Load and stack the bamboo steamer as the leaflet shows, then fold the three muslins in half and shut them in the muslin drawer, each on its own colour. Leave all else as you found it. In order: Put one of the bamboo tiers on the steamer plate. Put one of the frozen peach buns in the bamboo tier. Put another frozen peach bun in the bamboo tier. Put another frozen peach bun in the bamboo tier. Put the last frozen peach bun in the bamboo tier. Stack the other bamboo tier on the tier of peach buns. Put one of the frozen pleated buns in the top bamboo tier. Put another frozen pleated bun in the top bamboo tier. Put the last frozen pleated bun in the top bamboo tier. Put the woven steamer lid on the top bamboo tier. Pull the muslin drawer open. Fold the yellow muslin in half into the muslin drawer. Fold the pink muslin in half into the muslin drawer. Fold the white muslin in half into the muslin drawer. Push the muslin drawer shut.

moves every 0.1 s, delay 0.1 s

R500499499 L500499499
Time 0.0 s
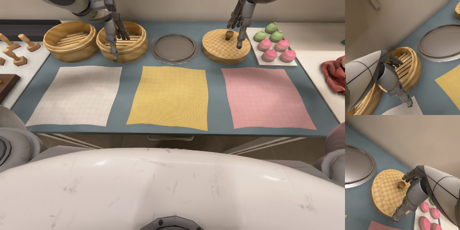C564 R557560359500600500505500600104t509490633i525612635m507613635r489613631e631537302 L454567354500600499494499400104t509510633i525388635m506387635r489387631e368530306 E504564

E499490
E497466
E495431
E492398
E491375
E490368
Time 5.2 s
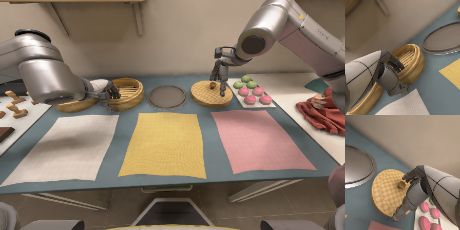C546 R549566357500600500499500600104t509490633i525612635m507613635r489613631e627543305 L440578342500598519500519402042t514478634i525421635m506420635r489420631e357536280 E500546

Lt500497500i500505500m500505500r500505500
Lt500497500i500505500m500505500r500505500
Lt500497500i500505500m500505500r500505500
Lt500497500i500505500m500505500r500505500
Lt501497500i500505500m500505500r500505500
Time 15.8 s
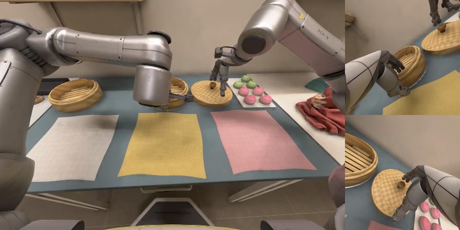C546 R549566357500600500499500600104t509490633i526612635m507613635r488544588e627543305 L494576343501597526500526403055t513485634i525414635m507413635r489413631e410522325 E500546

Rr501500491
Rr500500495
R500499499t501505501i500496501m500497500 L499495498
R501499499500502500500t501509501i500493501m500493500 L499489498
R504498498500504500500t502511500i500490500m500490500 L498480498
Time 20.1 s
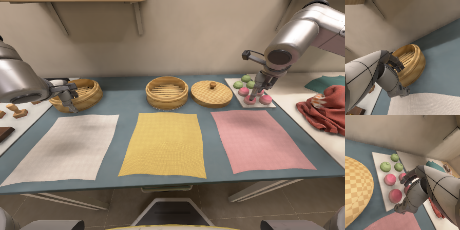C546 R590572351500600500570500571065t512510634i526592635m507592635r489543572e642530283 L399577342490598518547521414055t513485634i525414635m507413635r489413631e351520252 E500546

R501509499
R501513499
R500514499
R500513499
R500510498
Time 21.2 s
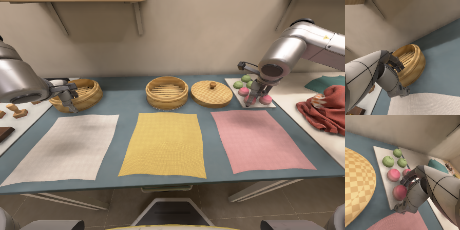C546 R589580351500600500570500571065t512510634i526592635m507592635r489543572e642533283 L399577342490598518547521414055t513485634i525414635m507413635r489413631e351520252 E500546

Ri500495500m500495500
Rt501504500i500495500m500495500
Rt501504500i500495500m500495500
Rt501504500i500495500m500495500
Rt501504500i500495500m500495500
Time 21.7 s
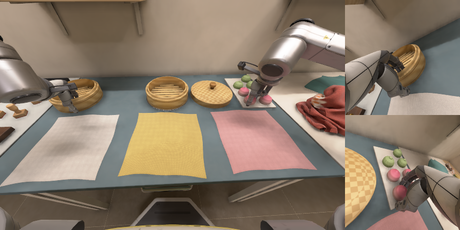C546 R589580351500600500570500571050t513517634i526583635m507583635r489543572e642533283 L399577342490598518547521414055t513485634i525414635m507413635r489413631e351520252 E500546

Rt501504500i500495500m500495500
Rt501504500i500495500m500495500
Rt500499500i500501500m500495500
Rt500502500i500499500m500499500
Rt501508499i499497499m500498499r500500498
Rt501513498i499494499m500497498r500500497
Rt501512498m500495498r500500497
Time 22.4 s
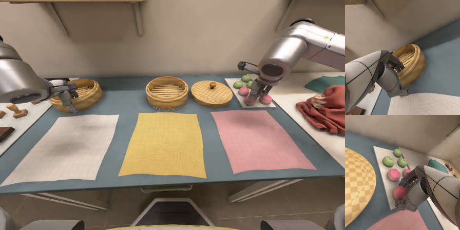C546 R589580351500600500570500571042t514520634i525579635m507578636r489543570e642533283 L399577342490598518547521414055t513485634i525414635m507413635r489413631e351520252 E500546

Rt501512498i500493499m500494498r500500497
R500497499t501512498r500500497
R500493499t501512498r500500497
R500485499t501512498r500500497
R501477499t501512498r500501497
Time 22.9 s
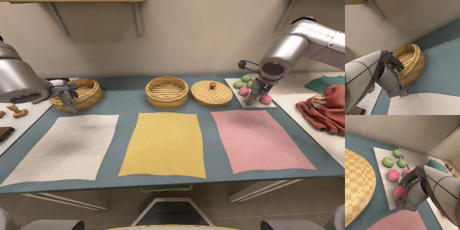C546 R589578351500600500570500571041t514521634i526578635m507578635r489543565e642532283 L399577342490598518547521414055t513485634i525414635m507413635r489413631e351520252 E500546

R494471501500499500500t501512498r500501497
R482468503500497500500t501512498r500501497e489485514
R469473505500495500500t501512498r500501498e482478521
R458480506500494500500t501512498e475472526
R453488507500494500500t501512498r500502499e473477529
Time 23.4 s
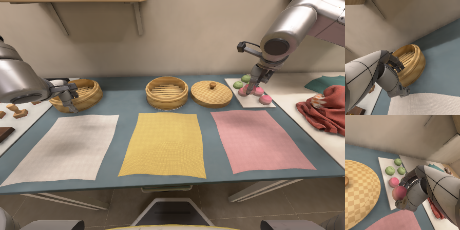C546 R578565353500600500566500575041t514521634i526578635m507578635r489545561e636523290 L399578342490598518547521414055t513485634i525414635m507413635r489413631e351520252 E500546

R453494508500493500500t501512498e472482529
R455497508500493500500t501512498e471486528 L501499499
R456497507500493500500t501512498e471490527
R455497507501493501500t501512498e470494527
R454498509501492501500t501512498e467490525
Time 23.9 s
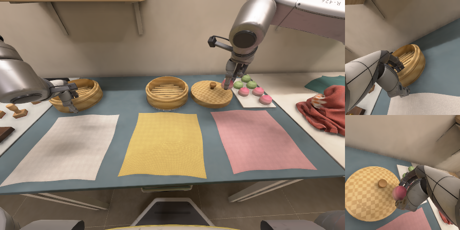C546 R557563357500600499558500582041t514521634i526578635m507578635r489547560e624516301 L399577342490598518547521414055t513485634i525414635m507413635r489413631e351520252 E500546

R453499509500492501500t501512498e465489524
R452499507500492500500t501512498
R452499506501493501500t501512498
R453500506501493501500t501512498
R453501508500493501500
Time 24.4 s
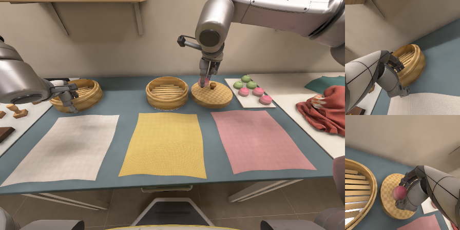C546 R533563362500600500547500588041t514521634i526578635m507578635r489547560e606513314 L399578342490598518547521414055t513485634i525414635m507413635r489413631e351520252 E500546

R454500509500492500500
R452499508501492500500
R449499508501492501500
R448501507501493501500
R451502507501493501500
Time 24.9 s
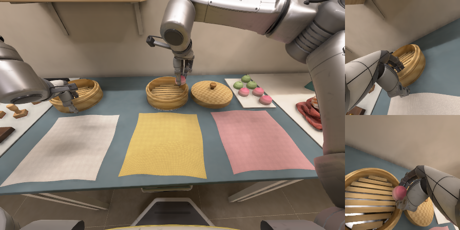C546 R505564367500600499533501594041t514521634i526578635m507578635r489547560e581513325 L399578341490598518547521414055t513485634i525414635m507413635r489413631e352520252 E500546

R456503505501493501500
R462504505501494501500
R471511504501496501500
R481520503
R490525501
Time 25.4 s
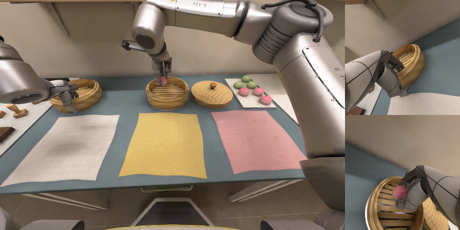C546 R488567369500600500525500597041t514521634i526578635m507578635r489547560e568515328 L399578341490598518547521414055t513485634i525414635m507413635r489413631e352520252 E500546

R497523501
R501516500
R502510500
R502506499
hold
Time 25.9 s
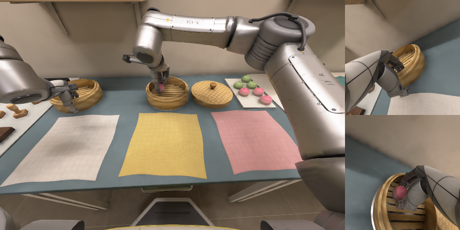C546 R486577370500600500525500597041t514521634i526578635m507578635r489547560e565520330 L399578341490598518547521414055t513485634i525414635m507413635r489413631e352520252 E500546

hold
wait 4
R502498499
hold
hold
hold
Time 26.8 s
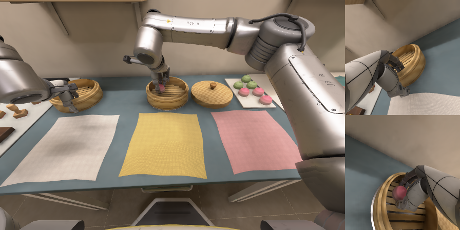C546 R486577370499600500525500597041t514521634i526578635m507578635r489547560e566520330 L399578341490598518547521414055t513485634i525414635m507413635r489413631e352520252 E500546

Rt501506499i499497499m500497499
Rt500499500i500499500m500499500
Ri500501500m500501500
hold
Rt500500499i500502500m500502500
Rt500499500
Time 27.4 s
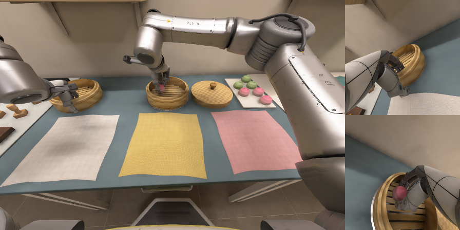C546 R486577370500600500525500597044t513519634i526580635m507579635r489547560e566520330 L399578341490598518547521414055t513485634i525414635m507413635r489413631e352520252 E500546

Rt499495500i500505500m500505500
Rt499493500i500508500m500509500r500498505
Rt499496500r500497507
Ri499504500r500497507
Rr500499506
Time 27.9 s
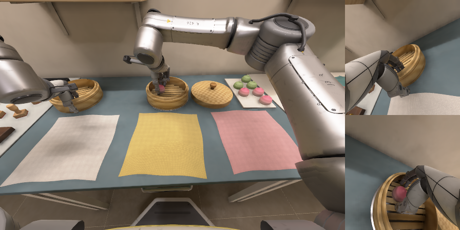C546 R486577370500600500525500597059t512513634i526588635m507588635r489544567e566520330 L399578341490598518547521414055t513485634i525414635m507413635r489413631e352520252 E500546

hold
hold
Rr500500501
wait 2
R501495499t500498500i500502500m500501500
R501488498
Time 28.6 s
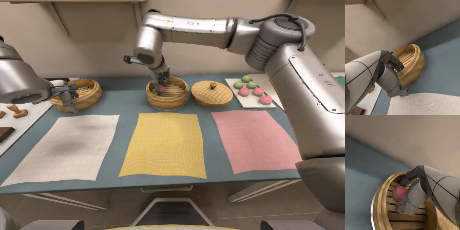C546 R486577370500600500525500597060t512513634i525589635m507589635r489543571e566520330 L399578341490598518547521414055t513485634i525414635m507413635r489413631e352520252 E500546

R501479499t500499500i500501500
R504473499
R520473497500503500500
R537478495500505500500
R549487493500507500500
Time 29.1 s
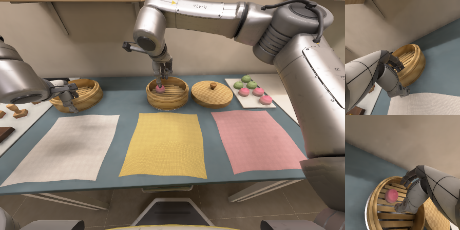C546 R491566369500600500528500596062t512512634i525590635m507590635r489543571e568515328 L399578341490598518547521414055t513485634i525414635m507413635r489413631e352520252 E500546

R553495492499509500500
R553499491499510500500
R552499492499510499500
R552497492500509499500
R553497491500509499500
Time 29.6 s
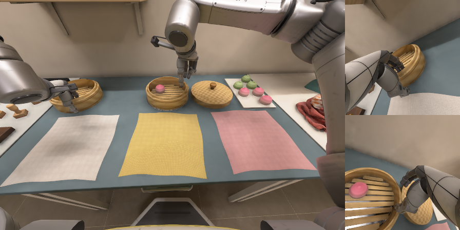C546 R516564366499600500542500591062t512512634i525590635m507590635r489543571e588512322 L399578342490598518547521414055t513485634i525414635m507413635r489413631e352520252 E500546

R554497491499510500500
R555498491499510500500
R555499491499510500500
R555500490500509499500
R555501490499510499500
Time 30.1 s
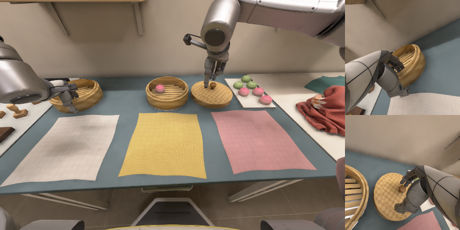C546 R543563362499600500556500583062t512512634i525590635m507590635r489543571e609512312 L399578342490598518547521414055t513485634i525414635m507413635r489413631e351520252 E500546

R555501491499510499500
R555500492500510500500
R556500492500509500500
R557500491500509499500
R556501490499509499500
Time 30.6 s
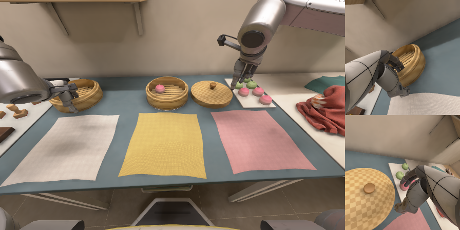C546 R571564357499600500569501572062t512512634i525590635m507590635r489543571e627514296 L399578342490598518547521414055t513485634i525414635m507413635r489413631e351520252 E500546

R555505490500509499500
R554508492500510500500
R551510493500509500500
R546512493500508500500
R537516493
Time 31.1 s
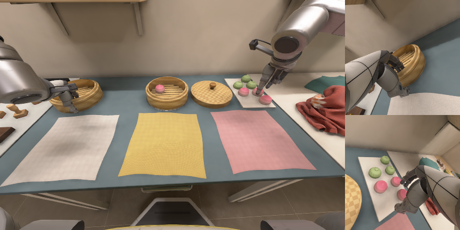C546 R598567354499600500580501560062t512512634i525590635m507590635r489543571e640517279 L399578342490598518547521414055t513485634i525414635m507413635r489413631e351520252 E500546

R527519493
R513520496500500499500
R503520499
R500517501
R500512500
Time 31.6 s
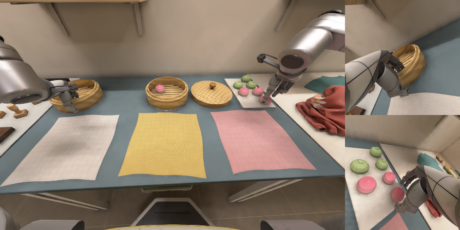C546 R608578352500600500581500558062t512512634i525590635m507590635r489543571e644520272 L399578342490598518547521414055t513485634i525414635m507413635r489413631e351520252 E500546

hold
R500501498
R500499499
hold
hold
hold
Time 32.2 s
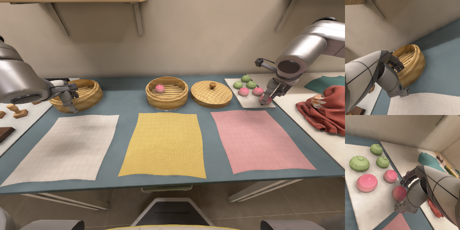C546 R608580352500600500581500558062t512512634i525590635m507590635r489543571e644521272 L399578342490598518547521414055t513485634i525414635m507413635r489413631e351520252 E500546

hold
R499499499
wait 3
R499501499t501504500i500497500m500497500
R499502499t501506500i500495500m500495500
R499503499i500495500
R499502499t501504500i500495500m500495500
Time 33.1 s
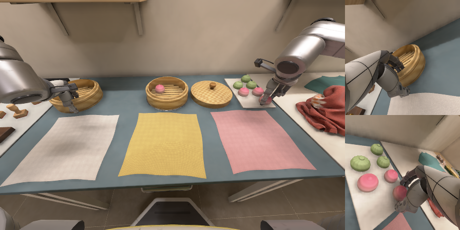C546 R607581352500600500581500558054t513516634i525586635m507586635r489543571e644521272 L399578342490598518547521414055t513485634i525414635m507413635r489413631e351520252 E500546

Rt501503500i500495500m500495500
Rt501503500i500495500m500495500
Rt500503500i500495500m500495500
Rt501503500i500495500m500495500
Rt500500501i500499500m499500500
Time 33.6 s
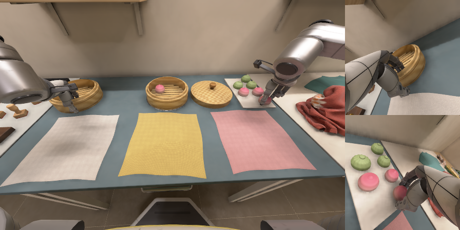C546 R607581352500600500581500558044t513519634i525579636m507579635r489543571e644521273 L399578342490598518547521414055t513485634i525414635m507413635r489413631e351520252 E500546

Rt500505499i500499499m500499499r500500499
Rt501510499i500497499m500497499r500500497
Rt501512498i499495499m500495499
Rt500510499r500500497
Rt501511498i499493499m500493498r500500497
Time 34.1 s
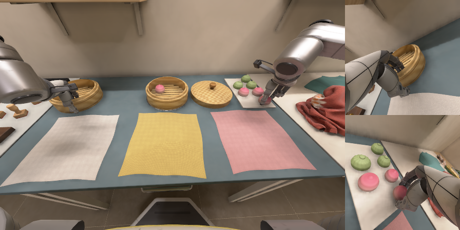C546 R607581352500600500581500558042t514521634i526579635m507579635r489543569e644521273 L399578342490598518547521414055t513485634i525414635m507413635r489413631e351520252 E500546

R500498499t501511498r500500497
R500495499t501511498r500500497
R500490499t501511498m500495499r500501497
R500481499t501512498r500501497
R497473499500499500500t501512498r500501497
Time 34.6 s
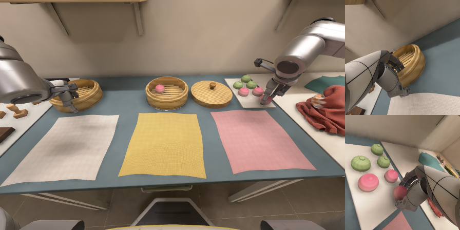C546 R607579352500600500581500558041t514521634i525579635m507578635r489544563e644520272 L399578342490598518547521414055t513485634i525414635m507413635r489413631e351520252 E500546

R484469501500493500500t501511498r500501498
R471469504500487500500t501511498e492489510
R461477507500483500500t501511498r500502499
R457486510500482500500t501511498
R458493509500482500500t501511498
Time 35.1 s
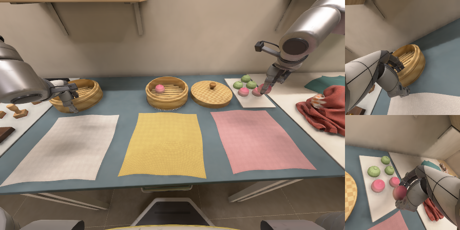C546 R595565354500600500569500572041t514521634i526579635m507578635r489546560e640516278 L399578342490598518547521414055t513485634i525414635m507413635r489413631e351520252 E500546

R461496508500482500500t501511498
R462497506500482501500t501511498
R463498505500482501500t501511498
R464498505500482501500t501511498
R464498506501482501500t501511498
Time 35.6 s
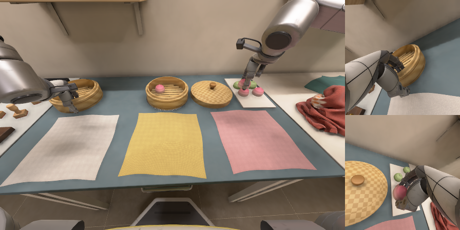C546 R576564358500600499546500589041t514521634i526579635m507578635r489547560e636516285 L399578342490598518547521414055t513485634i525414635m507413635r489413631e351520252 E500546

R464498507501482501500t501511498
R464499508500482500500t501511498e487500518
R465499508500482500500t501511498
R466498508500482501500t501511498
R466498508501482501500t501511498
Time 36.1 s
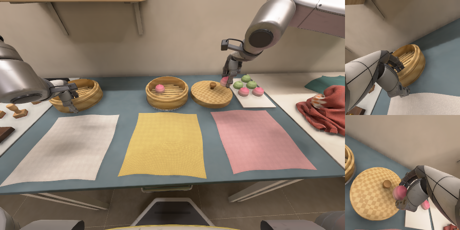C546 R558563362501600499516501599041t514521634i526579635m507578635r489547560e630516294 L399577342490598518547521414055t513485634i525414635m507413635r489413631e351520252 E500546

R465499508501482501500t501511498
R465500507501482501500t501511498i500494499
R467500507500482501500t501511498
R467500507500482501500t501511498
R467499507500482501500t501511498
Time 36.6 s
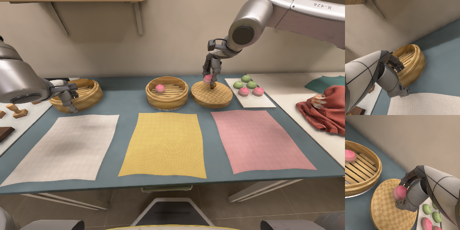C546 R538563367500600499480501598041t514521634i526579635m507578635r489547560e621520305 L399577342490598518547521414055t513485634i525414635m507413635r489413631e351520252 E500546

R464499506501482501500t501511498
R463500506501482501500t501511498
R463500506500482501500t501511498
R464500506500482501500t501511498
R466500506501482501500t501511498
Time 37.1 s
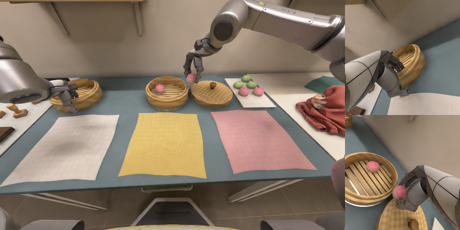C546 R520563370500600499450501587041t514521634i526579635m507578635r489547560e610524315 L399577342490598518547521414055t513485634i525414635m507413635r489413631e351520252 E500546

R467500506501483501500e476509517
R469502506500484500500e475508516
R470506505500487500500
R476518504500492501500
R483527502501497501500
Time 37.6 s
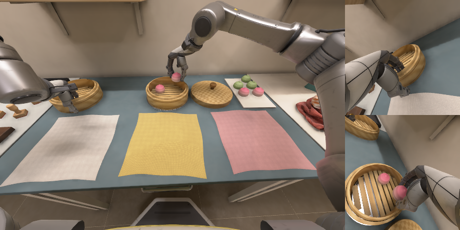C546 R503566374501600499429501570041t514521634i526579635m507578635r489547560e599529323 L399578341490598518547521414055t513485634i525414635m507413635r489413631e352520252 E500546

R492529501
R499523499
R502517499
R502510499
hold
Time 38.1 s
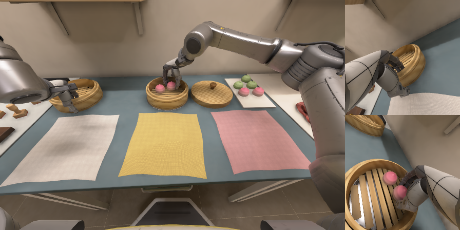C546 R500577375500600500428500569041t514521634i526579635m507578635r489547560e598534324 L399578341490598518547521414055t513485634i525414635m507413635r489413631e351520252 E500546

R501501499
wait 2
R501500498t501506500i499497500m500497500
R502500497t500499500i500499500m500499500
R502500496i500501500m500501500
R502500496
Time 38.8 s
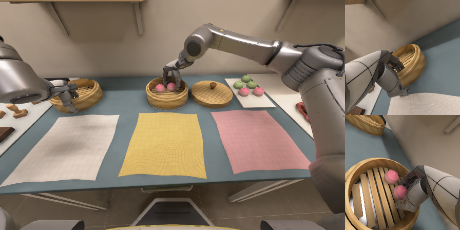C546 R500578374500600500428500569044t513519634i526579635m507579635r489547560e598534324 L399578342490598518547521414055t513485634i525414635m507413635r489413631e352520252 E500546

R502500497t500500499i500501500m500501500
Rt500499500i500501500m500501500
Rt499495500i500505500m500505500
Rt499496500
Rt500498500m500505500r500498504
Rr500499505
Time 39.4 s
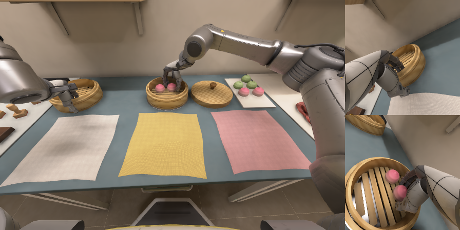C546 R501579373500600500428500569053t513515633i526584635m507584635r489547560e599534324 L399578341490598518547521414055t513485634i525414635m507413635r489413631e351520252 E500546

Rt500501501i499501500r500499506
Rr500499506
Rr500499505
R502499499r500499504
Rr500499502
